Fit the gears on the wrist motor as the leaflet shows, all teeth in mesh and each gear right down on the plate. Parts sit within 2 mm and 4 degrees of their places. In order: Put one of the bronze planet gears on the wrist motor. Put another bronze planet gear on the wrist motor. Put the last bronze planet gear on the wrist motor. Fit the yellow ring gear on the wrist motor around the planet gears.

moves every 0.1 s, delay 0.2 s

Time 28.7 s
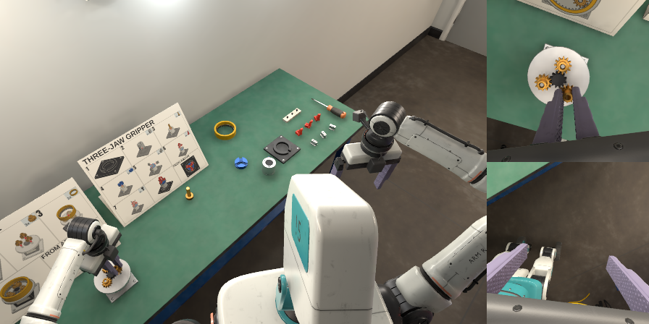C552 R577690378500600500599500516128e634636330 L399752343500600503531498595015e391691270

L500494499
hold
hold
hold
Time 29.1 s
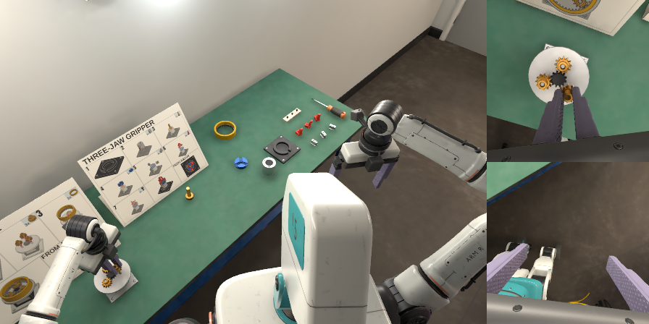C552 R577690379500600500599500516128e634635330 L399751342500600502531498595015e392691270

L502501500500499500500
L503503500
L502507500
L501511500
L500512500
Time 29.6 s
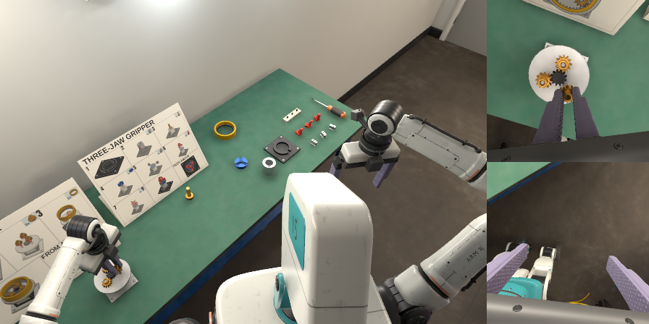C552 R577690379500600500599500516128e634635330 L399752342500600502530498595015e392691270

L500512500
L500509500
L500506500
hold
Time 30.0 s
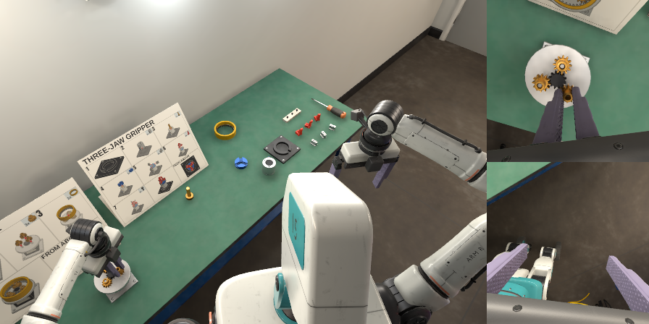C552 R577690379500600500599500516128e634635330 L399756343500600502530498595015e392691269

hold
L500500500500500500526
hold
hold
hold
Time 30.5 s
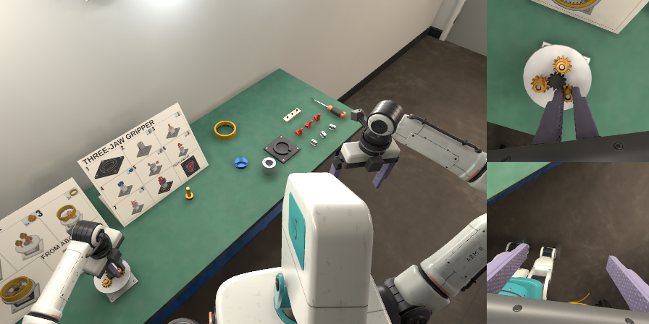C552 R577690379500600500599500516128e634635330 L400758343500600502530498595015e392691269

hold
hold
L500498500
L500488500
L502476502
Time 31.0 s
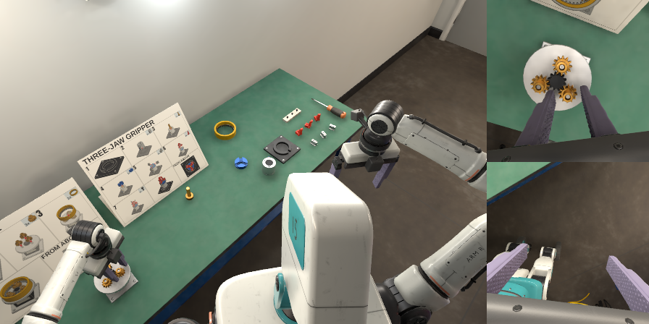C552 R577690379500600500599500516128e634635330 L400758342500600502530498595041e392691269

L507468507
L513466515500500500540
L521474525500500500540
L526487533499500500540e499486540
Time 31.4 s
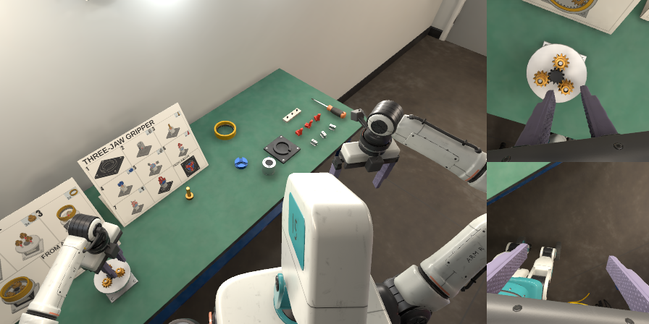C552 R577690379500600500599500516128e634635330 L402747345500600503530497595041e391689274

L526500534499500500540e501484539
L522508531500500500540e502490533
L516508524501500500540e503494525
L511505516501500499540e502497515
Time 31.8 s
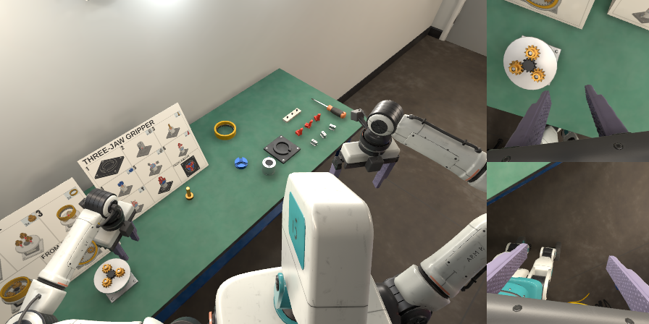C552 R577690379500600500599500516128e634635330 L413742358500600502530499595077e391684291

L505501508501500499522
hold
L500500500
hold
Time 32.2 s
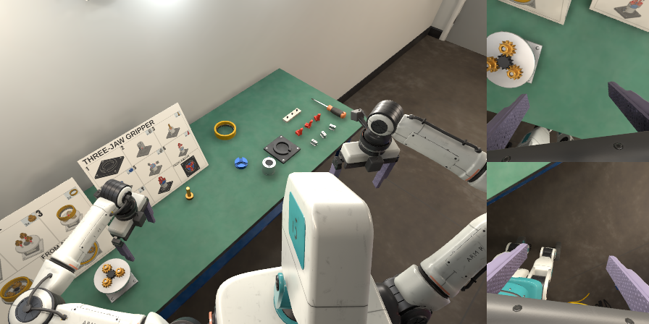C552 R577690379500600500599500516128e634635330 L417744364500600502530498595128e392683295

hold
B506500493
B518500481
L501501502 B530499467
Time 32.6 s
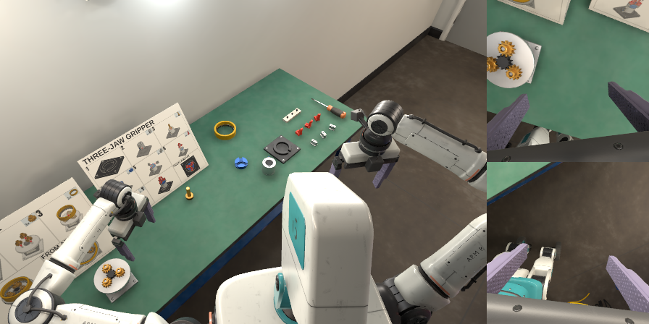C552 R578690379500600500599500516128e634635330 L417744365501600503531497595128e392683297

R501502504 B541498455
L501501502 B550497445
L501500501 B557497437
B561497432
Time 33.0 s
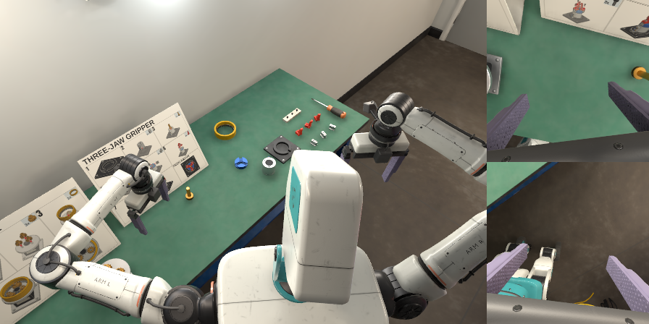C552 R589690389500600500600500502128e639635333 L428744396501600503543497590128e394683332

B563496430
R501500499 B562496431
L501499500 B558496435
B553497441
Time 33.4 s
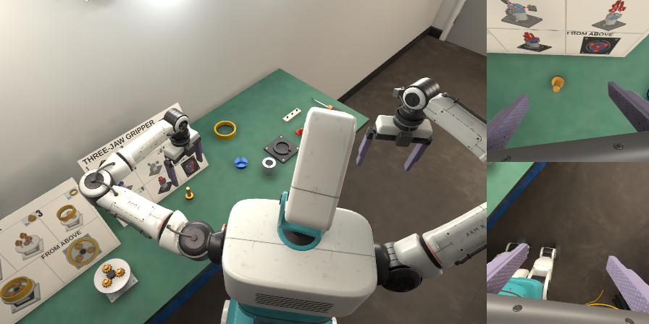C552 R610690402500600500598500481128e647635336 L454744443501600502561498579128e407683387

B545498450
B535498460
R499499499 B524499473
R499499499 L499499498 B512500486
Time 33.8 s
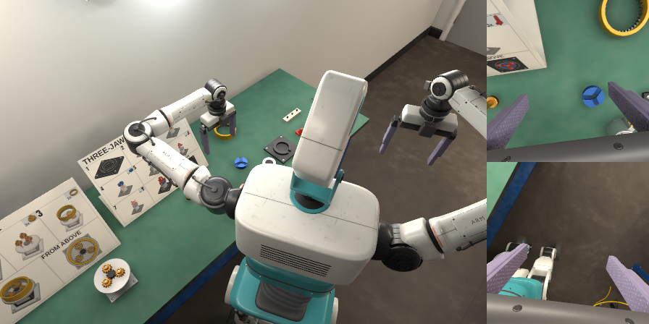C552 R627690408500600500594500466128e653635337 L480744474501600501573498569128e425683426

L497500498
hold
hold
hold
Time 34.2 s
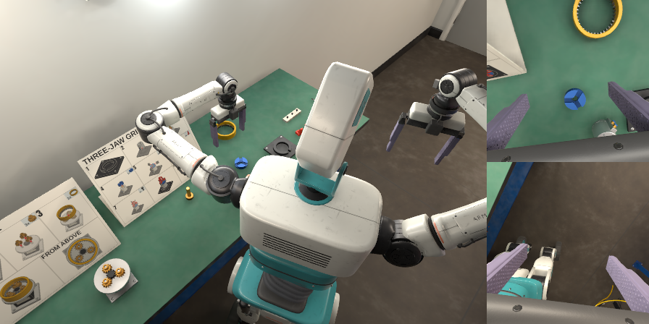C552 R629690408500600500593500464128e654635337 L484744477502600502574498567128e428683431

L501500501
hold
R499500500
hold
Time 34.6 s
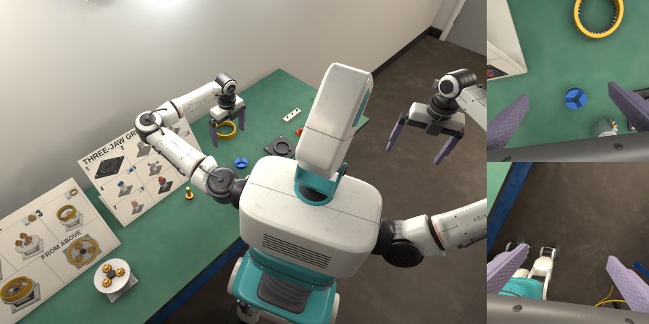C552 R629690408500600500593500464128e653635337 L484744477502600502574498567128e428683431

hold
L499500502
L497498513
L494497527
L492499540
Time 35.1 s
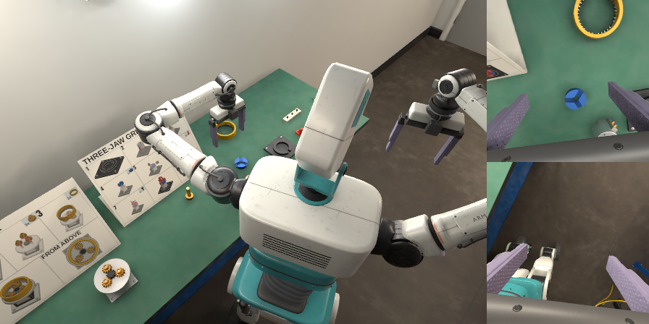C552 R629690408500600500593500464128e653635337 L484744478502600502574498567128e428683431

L492501548
L492503551
L491506551
L492517546
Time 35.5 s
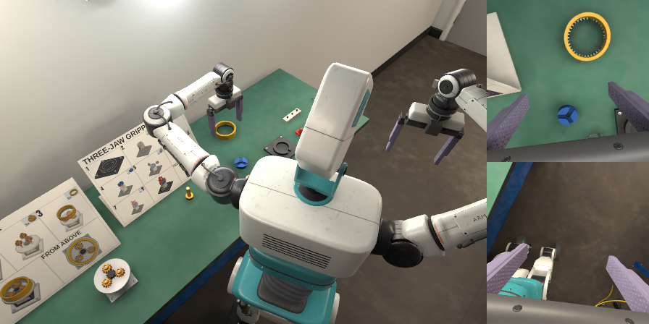C552 R629690408500600500593500464128e653635337 L481744497502600501574498567128e438681440

L494530539
L497539523
L499542508e505511503
L500534501e499509499
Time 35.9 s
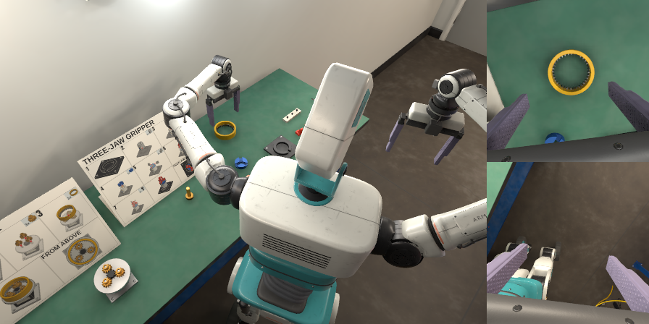C552 R629690408500600500593500464128e653635337 L478753515502600500574498567128e449685448

L500522500
L500511500
hold
hold
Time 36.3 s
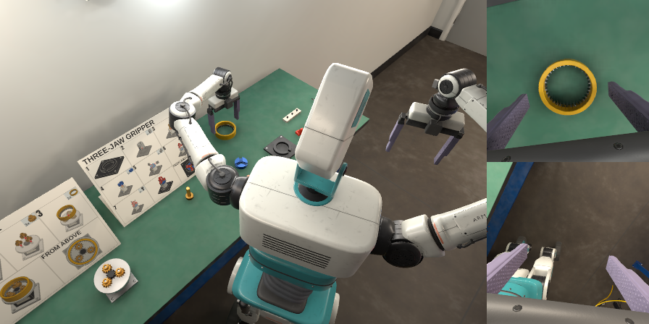C552 R629690408500600500593500464128e653635337 L478765516502600501574498567128e450688449

hold
L500509501
L500519501
L499522501
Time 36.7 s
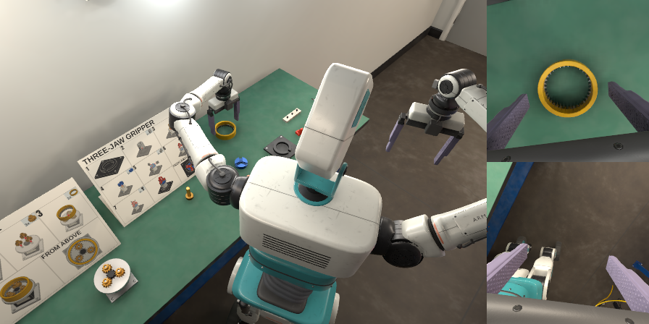C552 R629690408500600500593500464128e653635337 L478768516502600502574497567128e450689449

L499518502
L500511501
hold
hold
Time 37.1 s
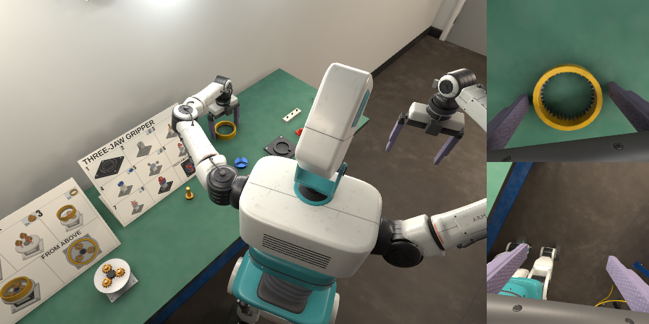C552 R629690408500600500593500464128e653635337 L478776517502600502574498567128e451692449

hold
L499500500500500500460
L500500500500500500460
L500500500500500500460
L500500500500500500460
L500500500500500500478
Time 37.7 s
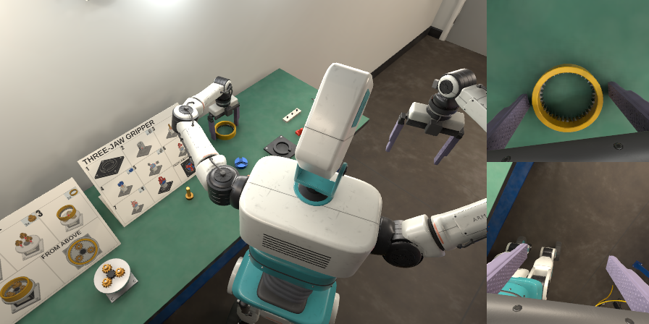C552 R629690408500600500593500464128e653635337 L478776517502600502574498567115e451692449

hold
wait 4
L500487500
L501472499
L503458494
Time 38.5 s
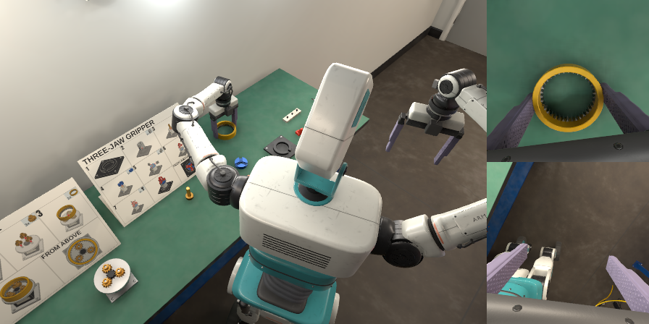C552 R629690408500600500593500464128e653635337 L478775516502600502574498567101e451692449

L504451486500501500500
L506452478
L507457470
L508462465499501500500
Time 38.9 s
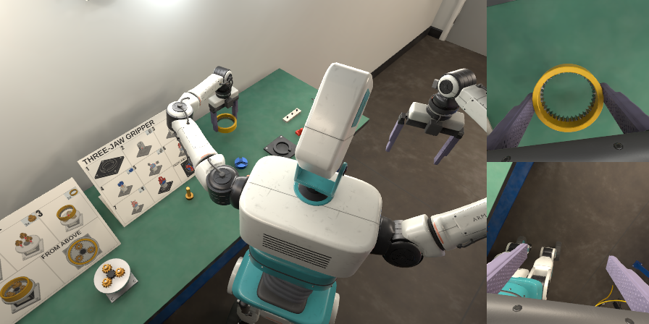C552 R629690408500600500593500464128e653635337 L479757512502600503575497566101e444684445

L509465464e483488485
L508469465499501500500e485491486
L506473467e487493487
L504480475
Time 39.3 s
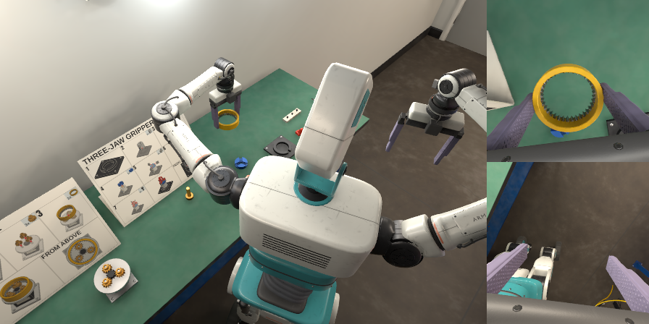C552 R629690408500600500593500464128e653635338 L483740497501600503576497565101e436680439

L503487483
L502494492
L501498498499501500500
hold
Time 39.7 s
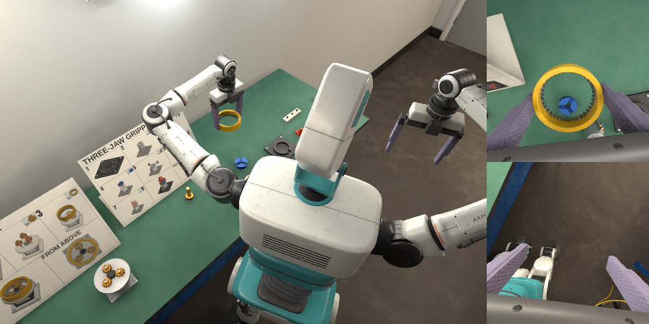C552 R629690408500600500593500464128e653635337 L484733488501600502576497565101e433678436

hold
hold
B494500506
B485500516
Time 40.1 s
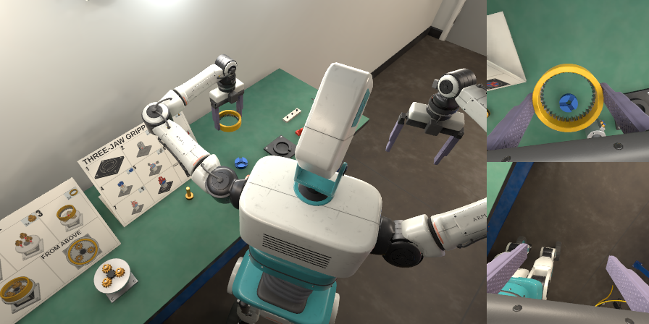C552 R629690408500600500593500464128e653635337 L484733488501600502577498564101e433678436

B474499527
L498498497 B463499537
R499499499 B454498546
L498498498 B448498554
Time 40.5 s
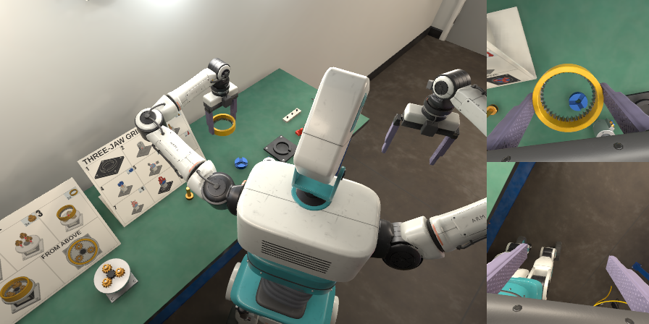C552 R623690407500600499595500469128e650635336 L473733477501600501573498569101e423678418

B442497561
B438496565
B435496567
B435496568
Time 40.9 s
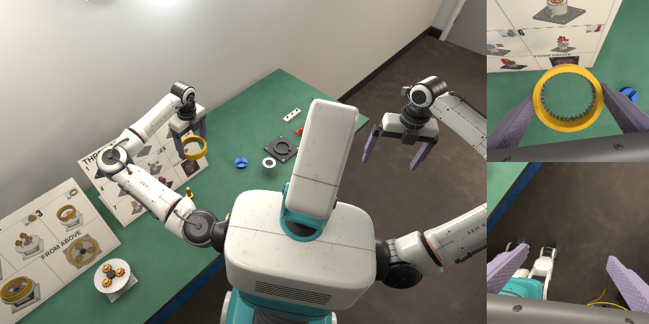C552 R603690398500600499599500486128e642635333 L443733440501600502560498580101e404678371

R500500500 L501499500500499500500 B436496567
B439496563
B443497558
B450497552
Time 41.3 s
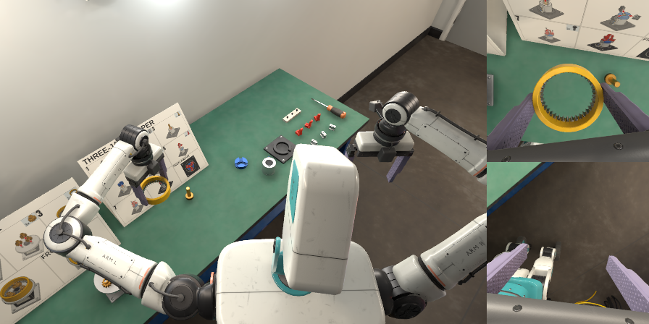C552 R583690382500600500600500507128e635635328 L418733391501600502541497591101e394679316

B458498544
R501501501 B467499535
B477499525
R501501501 L501500502 B488500513
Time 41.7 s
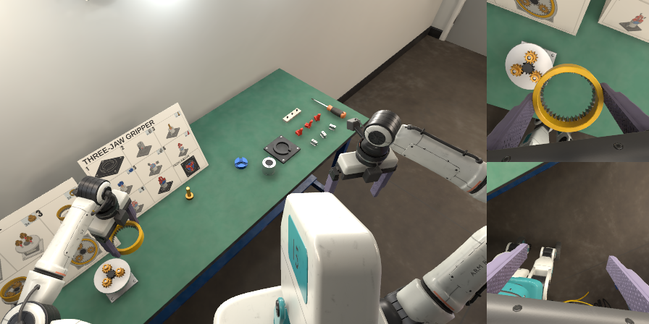C552 R571690368500600500598500522128e631635323 L407733352501600503527497596101e394679277

R502501502 L501500503
L500500503499501500500
L500500501
hold
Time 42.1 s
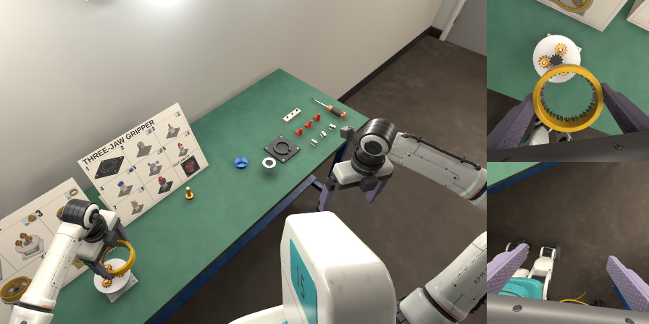C552 R569690365500600500597500525128e631635322 L405733344500600502523498597101e395678272

hold
hold
hold
L491505498500501500500
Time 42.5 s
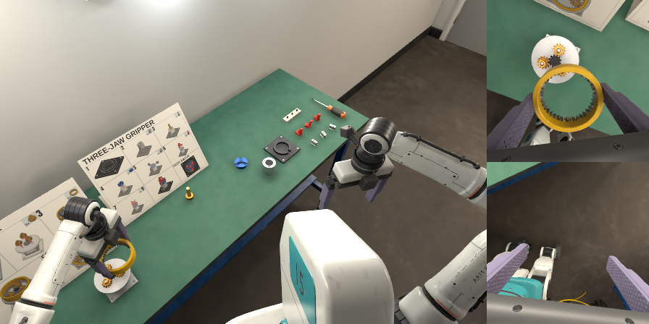C552 R569690365500600500597500525128e630635322 L405733344500600502524498597101e395678272

L482511496
L476520494500501500500
L474527493500502500500
L482530493500502500500
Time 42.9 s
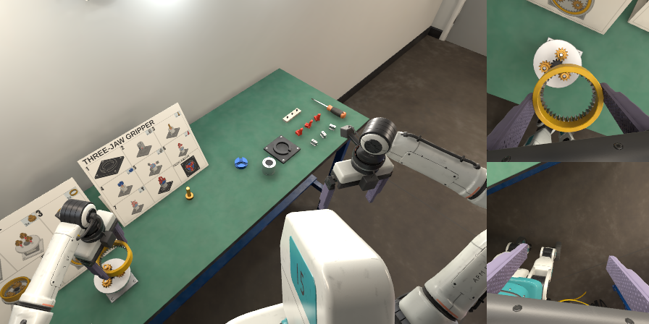C552 R569690365500600500597500525128e630635322 L400736343501600502525498597101e394681270

L491529496500502501500
L497523498
L499516500
L500507500
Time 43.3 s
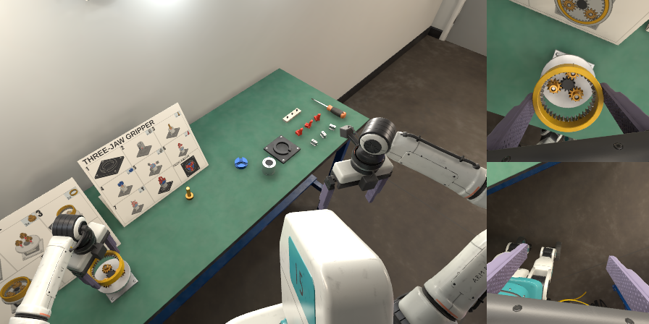C552 R569690365500600500597500525128e631635322 L393750341500600501528499596101e393684267

L500501500
hold
hold
hold
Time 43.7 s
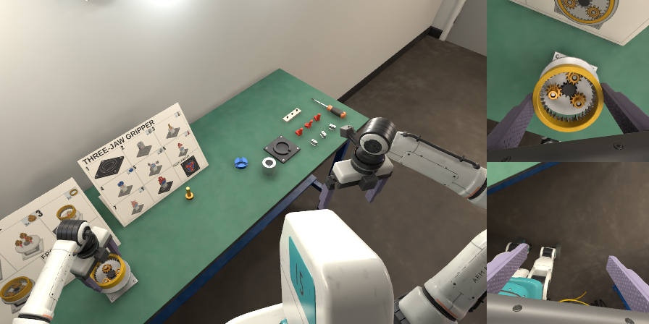C552 R569690365500600500597500525128e630635322 L393753341500600502528498596101e393685267

L499505502
L498511503500499500500
L498513502
L500512501
L501510500
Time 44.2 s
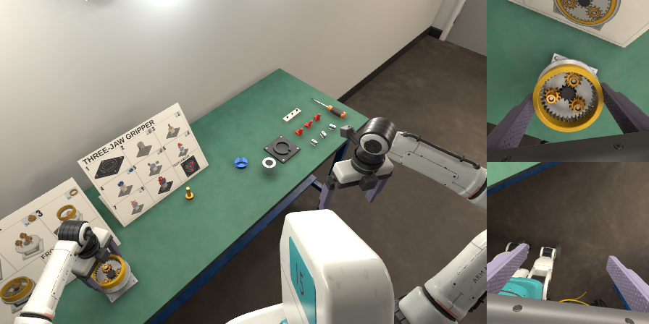C552 R569690365500600500597500525128e630635322 L392756341500600501527499596101e393685268

L501511499
L500512499
hold
hold
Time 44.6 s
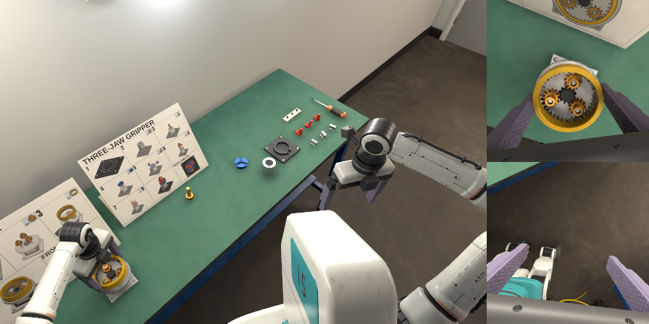C552 R570690365500600500597500525128e630635322 L392757342500600502527498596101e393686268

L500506499
L500500499
L500495499
L500492499
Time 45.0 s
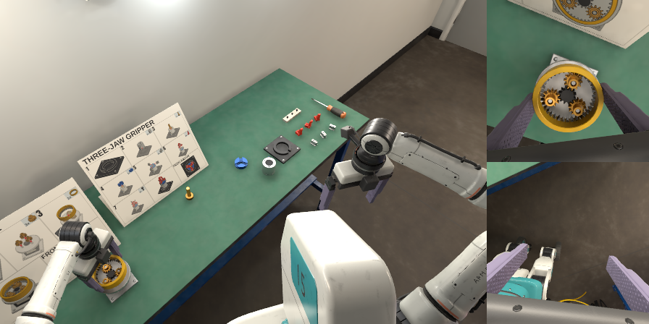C552 R569690365500600500597500525128e631635322 L392757342500600501527499596101e393686268

L501492500
hold
L500499500
hold
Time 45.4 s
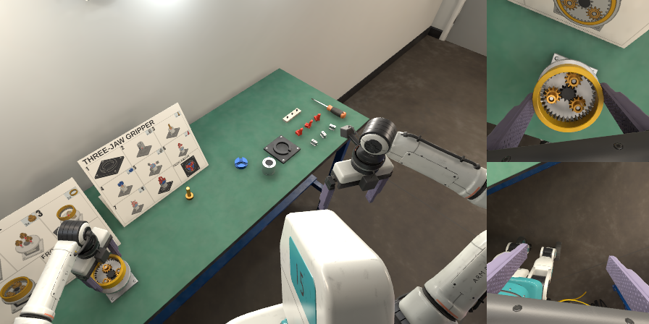C552 R569690365500600500597500525128e630635322 L392755341500600502527498596101e393686268

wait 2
L501500499
L502502498
L502506499
L500509500
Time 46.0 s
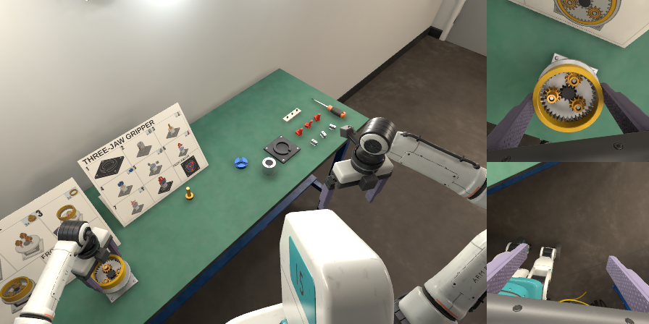C552 R569690365500600500597500525128e630635322 L393755341500600502527498596101e393686268

L500510500
L501508500
L501504500
hold
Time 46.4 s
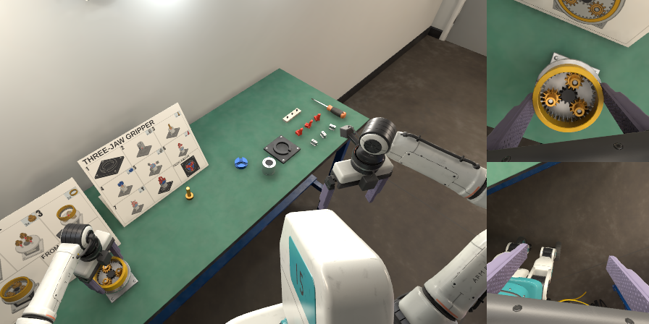C552 R569690365500600500597500525128e630635322 L393760341500600502527499596101e393687268

L501499500500501499500
hold
hold
L499499500
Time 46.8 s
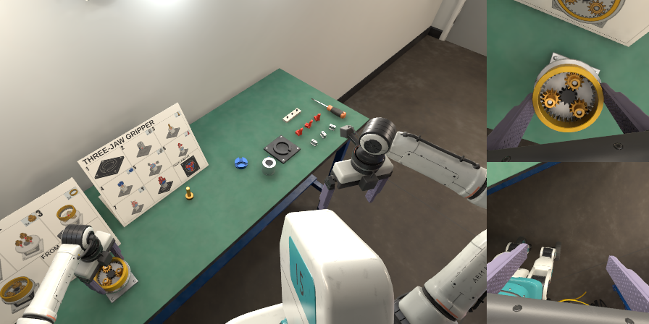C552 R569690365500600500597500525128e630635322 L393760341501600502528498596101e393687268

hold
L499499500
hold
hold
hold
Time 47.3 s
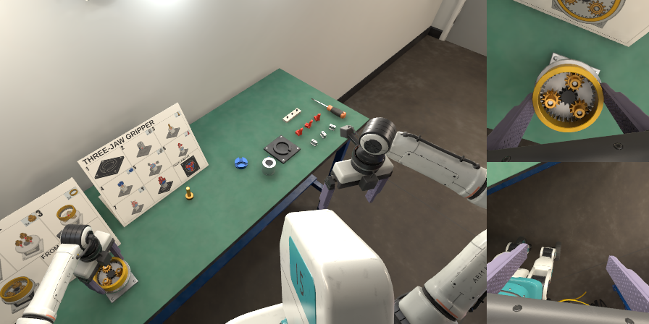C552 R569690365500600500597500525128e630635322 L393760341501600502528498596101e393687268

L500500500500500500527
Le500497500
hold
hold
hold
